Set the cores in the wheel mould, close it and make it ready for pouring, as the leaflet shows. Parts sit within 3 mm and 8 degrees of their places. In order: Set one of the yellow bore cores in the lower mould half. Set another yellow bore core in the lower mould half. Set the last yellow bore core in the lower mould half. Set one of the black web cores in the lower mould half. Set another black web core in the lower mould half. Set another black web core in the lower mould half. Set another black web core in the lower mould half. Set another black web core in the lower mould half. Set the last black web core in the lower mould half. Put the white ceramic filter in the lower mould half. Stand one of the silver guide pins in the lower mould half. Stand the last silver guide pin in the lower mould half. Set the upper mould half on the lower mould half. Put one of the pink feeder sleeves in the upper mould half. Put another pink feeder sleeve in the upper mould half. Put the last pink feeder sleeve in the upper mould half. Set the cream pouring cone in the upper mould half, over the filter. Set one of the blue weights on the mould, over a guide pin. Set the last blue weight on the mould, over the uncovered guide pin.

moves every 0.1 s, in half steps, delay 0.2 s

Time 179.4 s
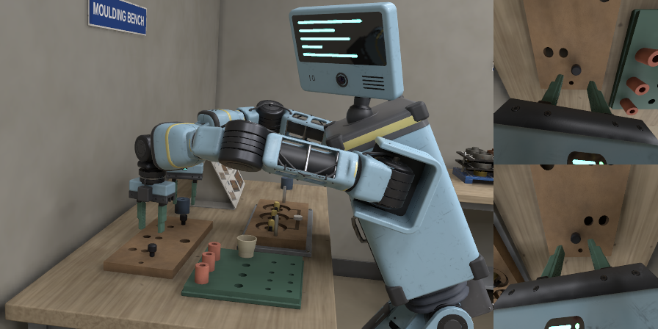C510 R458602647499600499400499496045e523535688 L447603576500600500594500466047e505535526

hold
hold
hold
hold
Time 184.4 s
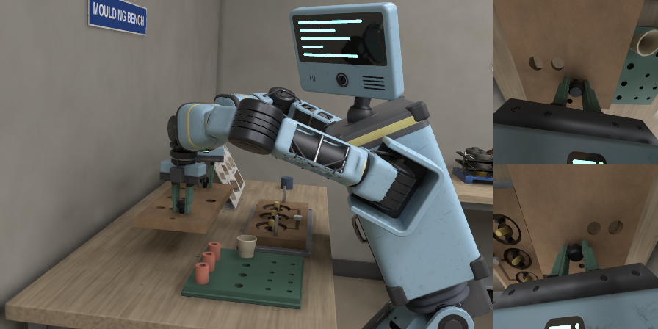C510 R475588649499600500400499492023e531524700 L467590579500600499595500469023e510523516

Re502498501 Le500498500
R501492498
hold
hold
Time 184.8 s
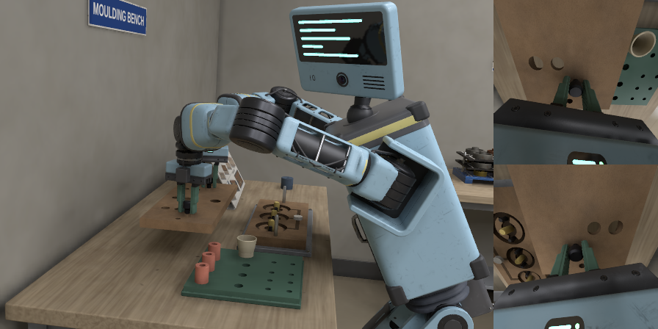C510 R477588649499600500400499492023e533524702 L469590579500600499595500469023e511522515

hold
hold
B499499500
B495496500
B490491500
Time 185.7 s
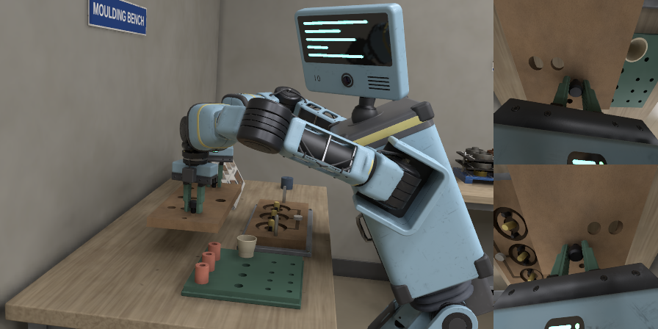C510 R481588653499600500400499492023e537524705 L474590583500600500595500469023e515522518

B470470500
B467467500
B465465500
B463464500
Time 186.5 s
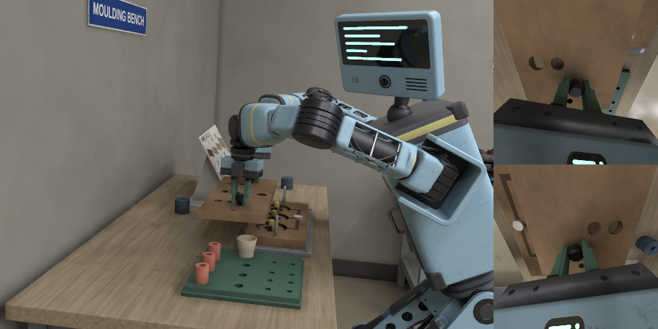C510 R513588678499600500400499492023e567524729 L505590608500600500595500469023e545522542

B467467500
B469469500
B472472500
B475475500
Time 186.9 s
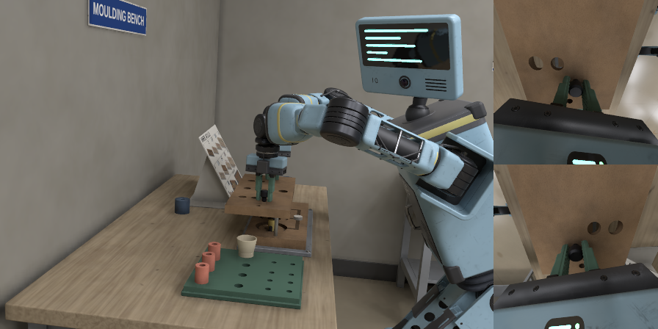C510 R530588691499600500400499492023e584524742 L522590621500600499595500469023e562522555

B479479500
B484484500
B489489500
B494494500
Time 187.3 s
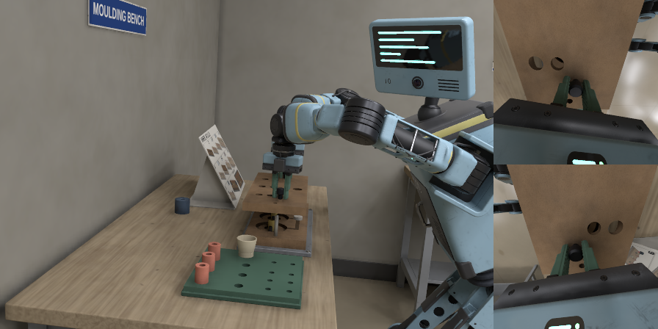C510 R541588700499600500400499492023e596524752 L533590630500600499595500469023e574522565

hold
hold
R502494501500500500500 L502494501
R502496507 L502496507
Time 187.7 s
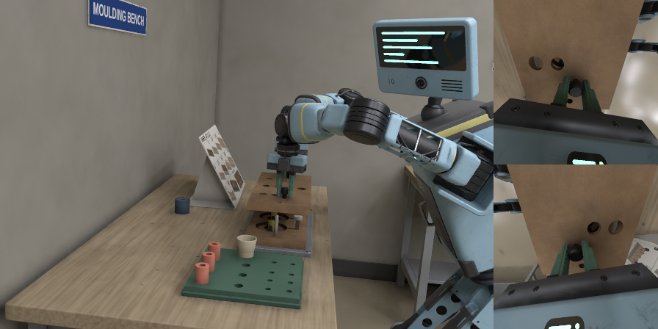C510 R543588702499600500400499492023e599524755 L535590632500600499595500469023e578522568

R506502512 L501500511
R504504511 L500504513
R502504507 L500504507
R502502501 L500500503
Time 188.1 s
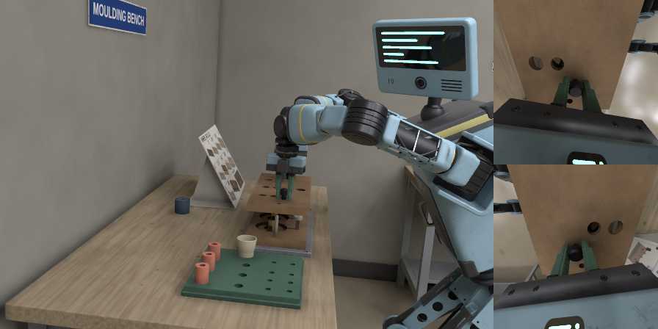C510 R543590704500600500400499493023e600525756 L535592634500600499595500469023e577523569

L501496498
L503492500
hold
hold
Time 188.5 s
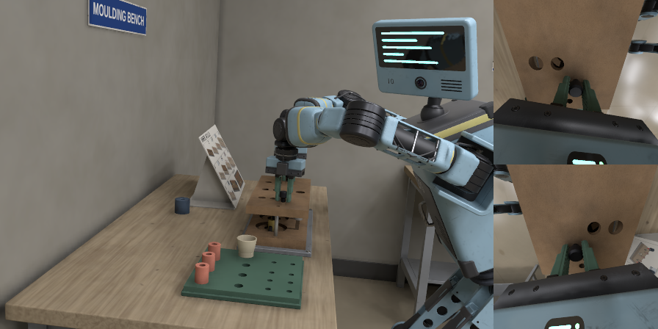C510 R543591704500600500400500493023e600526756 L535594634500600499595500468023e576524570

hold
hold
hold
R506490499 L504488501
L504488501502498501500
R506490499
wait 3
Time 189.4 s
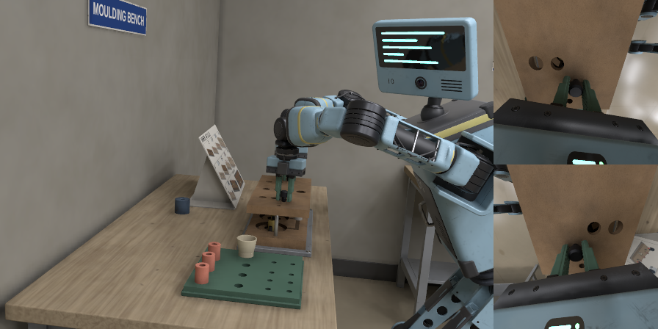C510 R544591704500600500400499493023e600525757 L536593634500600499595500468023e576523570

R501494498 L500492500
R500496497502496501500 L497496498
R500500497 L498500496
R502502497 L500500497
R504504498 L501500498
R504504501 L502502501
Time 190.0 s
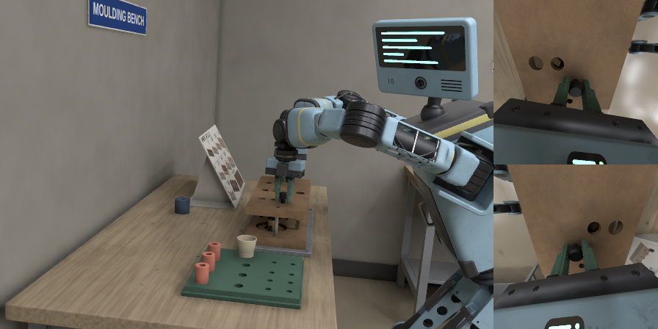C510 R543592704499600500400499493023e599526756 L535595634500600499595500469023e576524570

R504504501 L502502501
R503504500500498500500 L503502500
R504504498 L503502500
R503502500 L502502501
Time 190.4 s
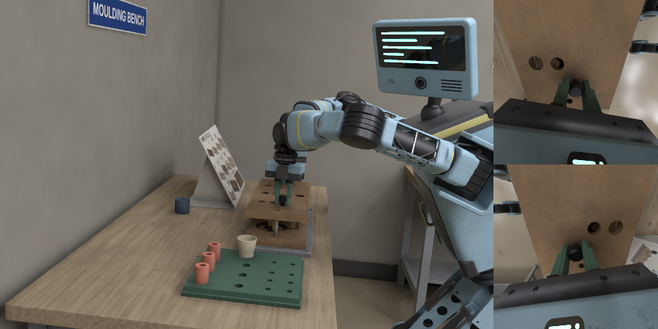C510 R543595704499600500400499493023e599527756 L535597634500600499595500468023e576525570

R503502500 L500500500
R503502500 L500500500
R504504498 L503502500
R506502499 L503502500
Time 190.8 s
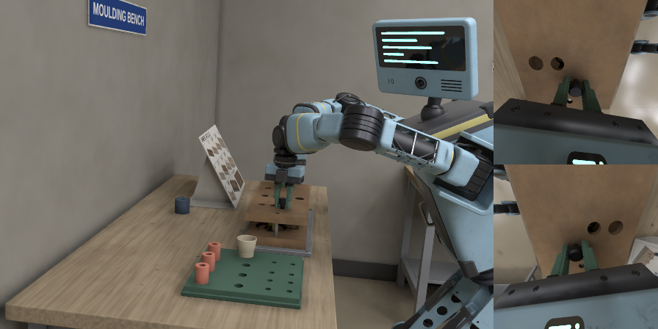C510 R543597704499600500400499493023e599528756 L535599634500600499595500469023e575526570

R504502501 L503502500
R503502500 L500500500
R503504500 L500502500
R503502500 L500502500
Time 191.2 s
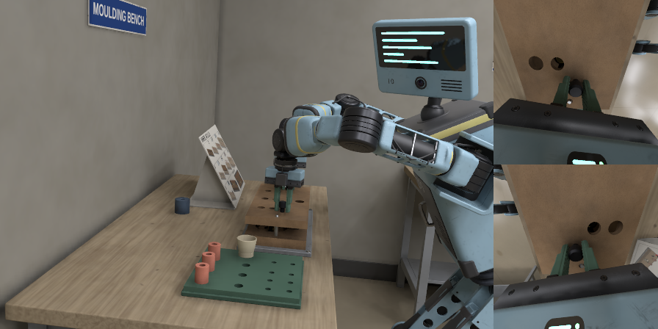C510 R543600704499600500400499493023e598529756 L535602634500600499595500469023e575528570

R503502500 L503502500
R503502500 L503500500
R503502500 L501500498
R503502500 L500500500
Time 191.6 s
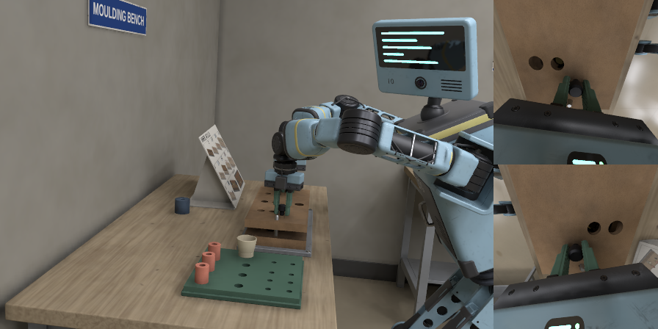C510 R543602704499600500400499493023e598530756 L535604634500600499595500469023e575529570

R503502500 L500502500
R504502501 L502502501
R504502501 L503502500
R503502500 L503502500
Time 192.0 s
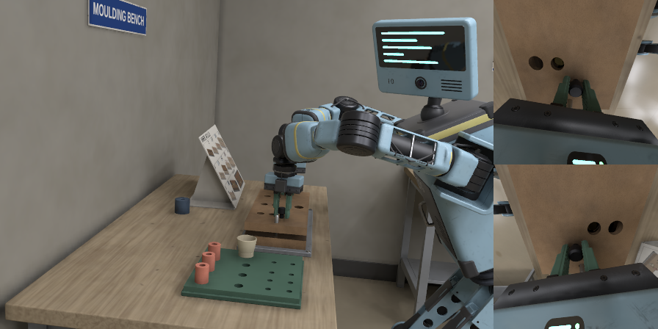C510 R543605704499600500400499493023e597532756 L535606634500600499595500468023e574530570

R503502500 L501502498
R503502500 L500502500
R503502500 L500500500
R503502500 L501500498
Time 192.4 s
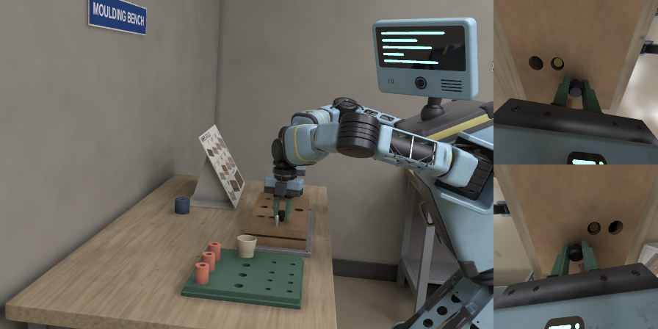C510 R543607704499600500400499493023e597533756 L535609634500600500595500468023e574531570

R504502501 L501500498
R504500501 L503500500
R504500501 L503500500
hold
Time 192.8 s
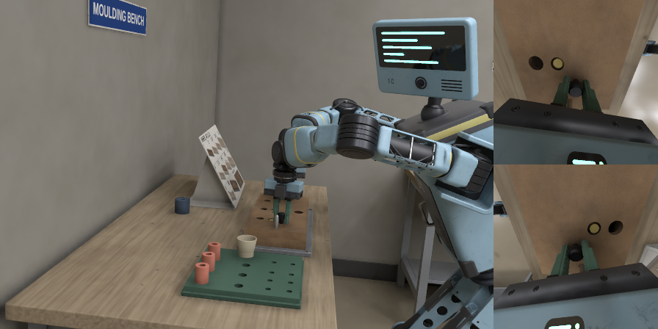C510 R543609704499600500400499493023e597534756 L535610634500600500595500469023e574532570

hold
hold
hold
R500492500500498500500 L500492500502500501500
hold
hold
hold
L503492500
R503492500
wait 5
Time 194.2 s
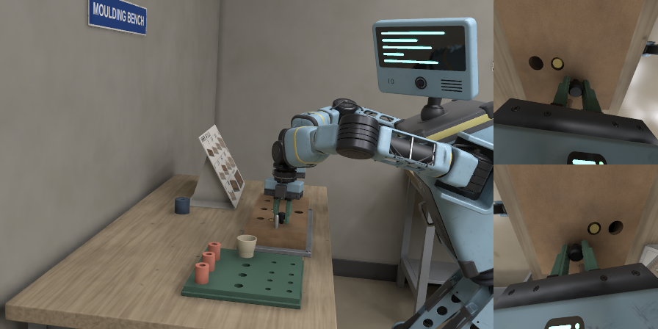C510 R543609704499600500400499492023e597534756 L535610634500600500595500469023e574532570

hold
R503498500500500500515 L503498500500500500514
R503498500500500500510 L503498500500500500510
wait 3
R502496501 L500496500
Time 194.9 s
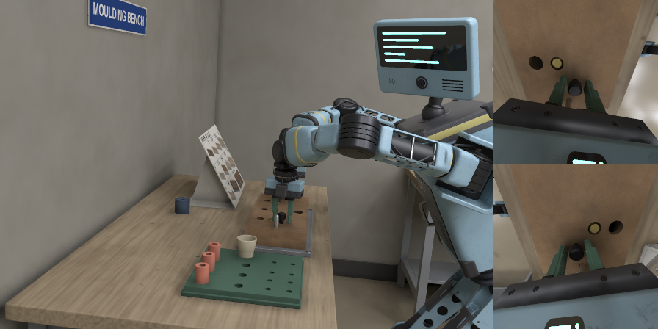C510 R543608703499600500400499492033e597534756 L536610634499600500595501469033e574532570

R503486502 L500486500
R502470501 L499470502
R502458501 L500458500
R500442503 L501450486
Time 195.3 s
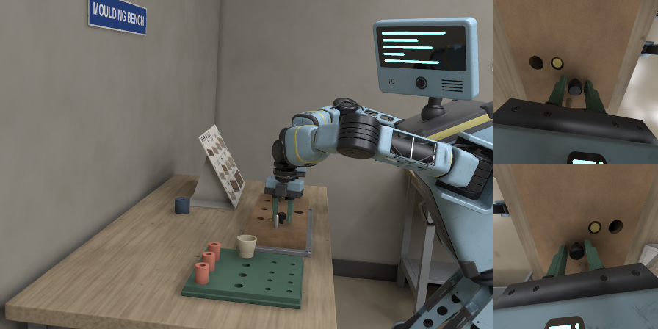C510 R544607704499600500400499492033e597533756 L535609634500600500595500469033e574531570

R504430508 L502448468498504499516
R515420524 L500458437498508499500
R527416543 L502472408500510500500
R541432564 L503484394500512500500
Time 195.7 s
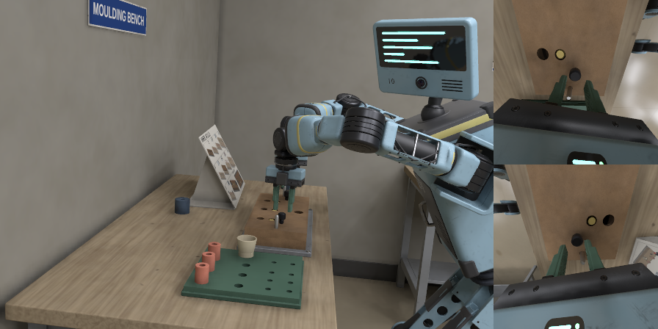C510 R544595705499600500400499492033e600528758 L535599631500600500595500468040e576527567

R550454579 L503492391500514500500e538504421
R555478590e570496569 L503498391500514500500e543506424
R557492594e576506568 L501500390500512500500e544512426
R559498593e577516567 L501500390500512500500e547514432
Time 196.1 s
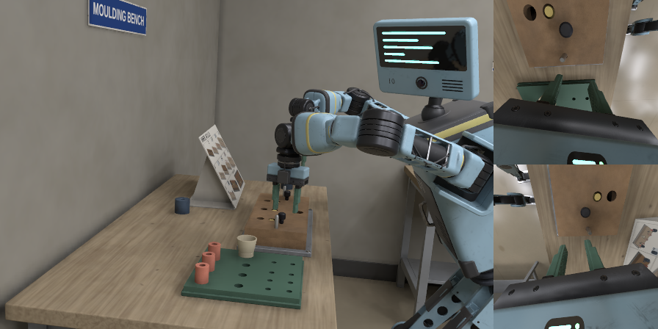C510 R552581717498600500400498492033e611523769 L536595609500600500591500460049e583527550

R559500593500500497500e579524561 L501500390498514499500
R558500592 L501498390498514499500
R559500593 L502500388500512500500
R553498586 L501500390499512502500
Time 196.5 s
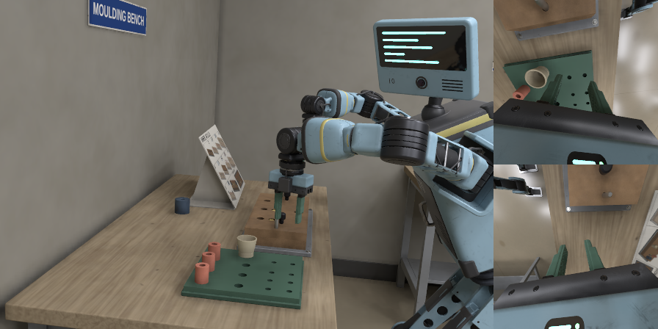C510 R565580738499600499400499492033e628526783 L536595585500600500587500451049e594530534

R547500576 L501500390500514500500e543516460
R535500557e547534521 L501502390500514500500e540516465
R522500537 L501504390500512500500e535516471
R511500519 L499514399498512499500
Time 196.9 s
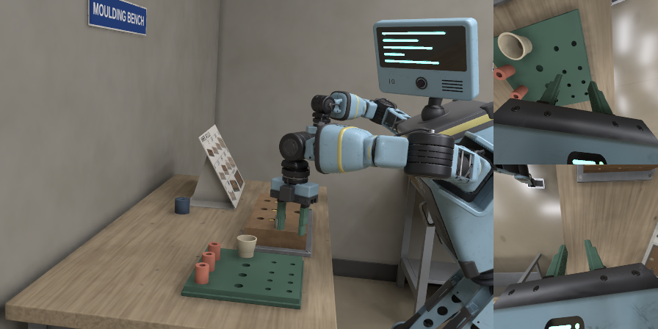C510 R577580756499600499400499492033e645534793 L536595561500600500582500442049e604534524

L499520413497510500500
L501524440499506502500
L500522470
L500514490500502500500
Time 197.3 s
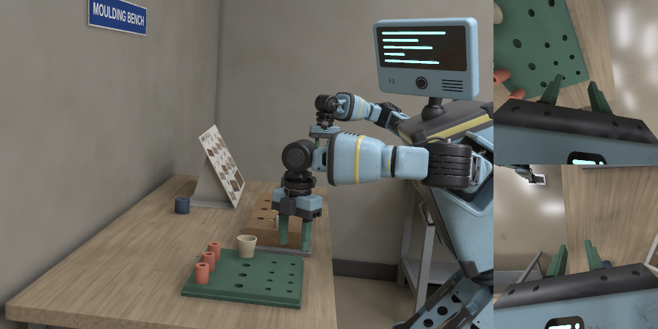C510 R580580762499600500400499492033e649537794 L536597539500600499576499435049e610538518

L500506497
hold
hold
hold
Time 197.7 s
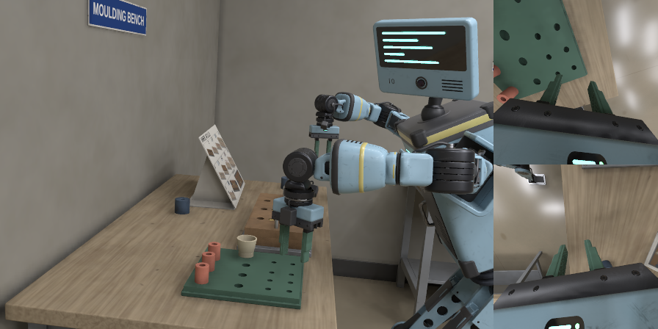C510 R580580762499600500400499492033e649537794 L536600535500600500575500434049e612540517

hold
R498502499 L499500502
R496502499 L496502502
hold
R499500502
hold
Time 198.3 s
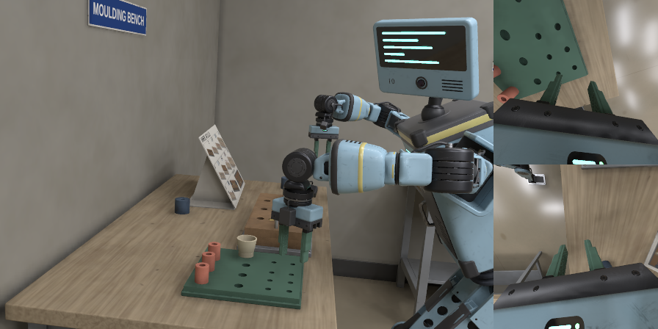C510 R579580761499600500400499492033e648537794 L536601535500600500575500434049e611540517

hold
B501500498
B507501487
B517502469
B527502452
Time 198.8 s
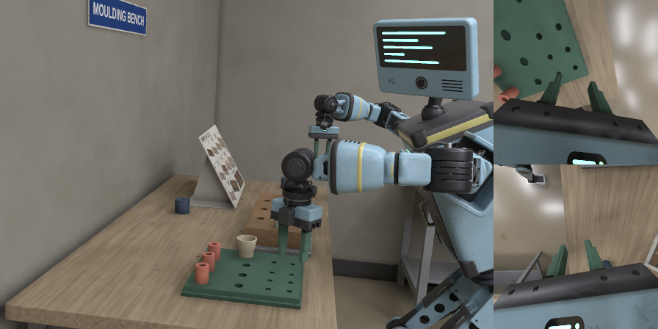C510 R579580762499600500400499493033e648537794 L535600536500600500575500434049e611540518

L493504502498500499500 B534503442
B536503439
B533503443
B526502453
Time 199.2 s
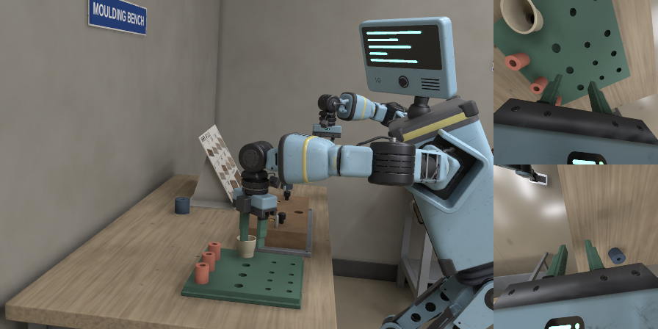C510 R584580776499600500400499507033e657537797 L507601559500600499564499423049e584540527

B517501469
hold
hold
hold
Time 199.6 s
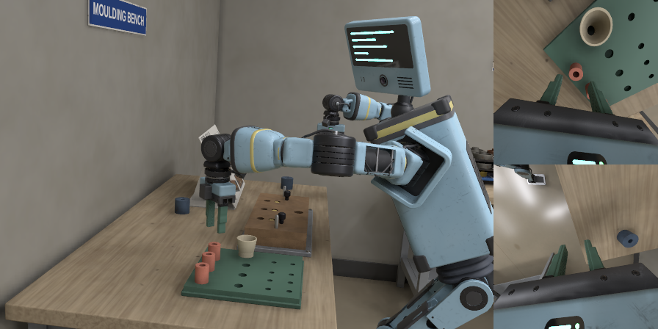C510 R590580787499600500402499520033e666537799 L487601581500600499554499416049e556540542

hold
hold
hold
hold
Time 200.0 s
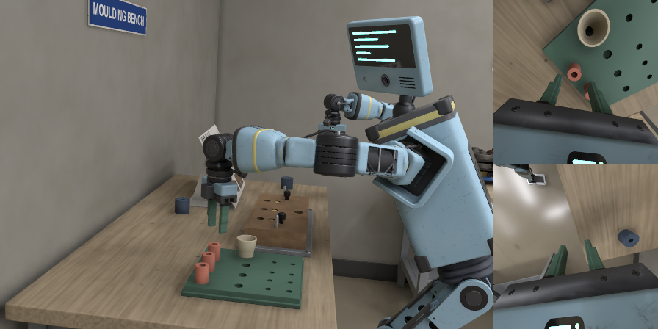C510 R591580786499600500402499519033e666537799 L489601580500600499555499416049e556540542

hold
hold
hold
L500500500500504500500
L498500499500508500500
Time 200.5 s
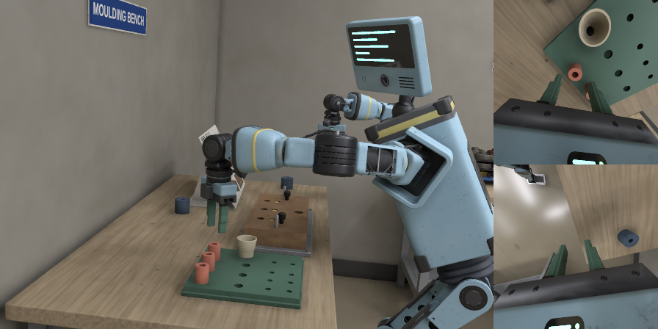C510 R591580786499600500402499519033e666537799 L488601580500600499555499416049e556540542

L498504499500516500500
L497508500500520500500
L498518499500518500500
L498526499500514500500
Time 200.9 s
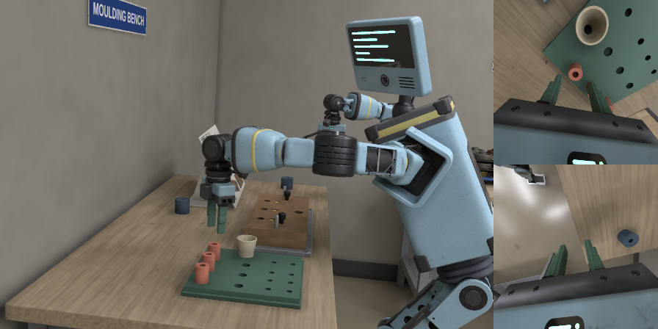C510 R591580786499600500402499519033e666537799 L488601580500600499547499412049e556540543

L500530497500508500500
L498526499
L500516500
hold
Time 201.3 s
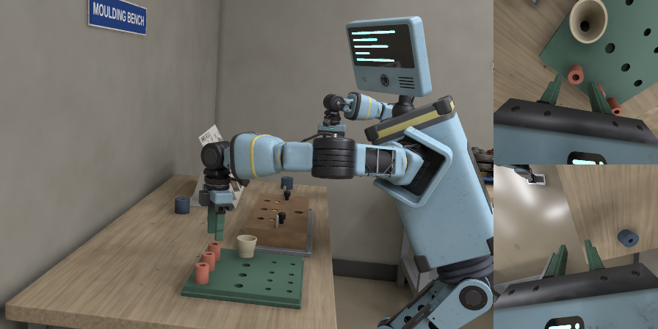C510 R591580786499600500402499519033e666537799 L488606580500600499539499408049e555542543

hold
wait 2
L500508500
L500520500
L500532500
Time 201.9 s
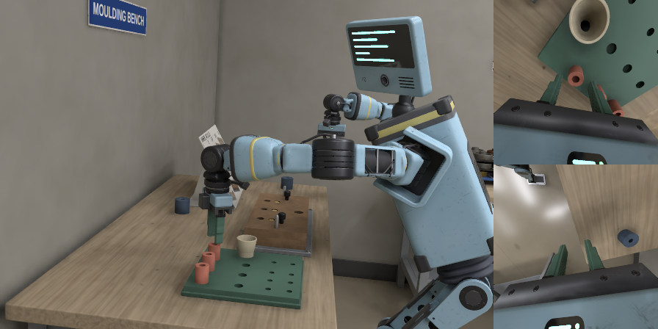C510 R591580786499600500402499519033e666537799 L488608580500600499540499408049e555542543

L500536500
L498532499
L500524500
L500512500
